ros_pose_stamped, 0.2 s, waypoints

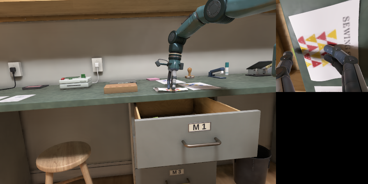R 565 310 203, -12 18 -98, 99 -9 -14, 57, tips 0 -62 122, 10 10 123, -10 9 123. Camera -228 532 336, 98 -8 -18, -9 -99 -5
pose: {position: {x: 0.5654, y: 0.3102, z: 0.2033}, orientation: {x: -0.738, y: -0.666, z: -0.014, w: 0.107}}
gripper: {position: 0.0572}
thumb: {thumb_x: 0.0000, thumb_y: -0.0621, thumb_z: 0.1219}
index: {index_x: 0.0097, index_y: 0.0098, index_z: 0.1234}
middle: {middle_x: -0.0097, middle_y: 0.0092, middle_z: 0.1231}

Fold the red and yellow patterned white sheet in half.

pose: {position: {x: 0.5656, y: 0.3099, z: 0.2032}, orientation: {x: -0.730, y: -0.665, z: -0.019, w: 0.155}}
gripper: {position: 0.0578}
thumb: {thumb_x: 0.0000, thumb_y: -0.0619, thumb_z: 0.1220}
index: {index_x: 0.0097, index_y: 0.0099, index_z: 0.1235}
middle: {middle_x: -0.0097, middle_y: 0.0082, middle_z: 0.1230}
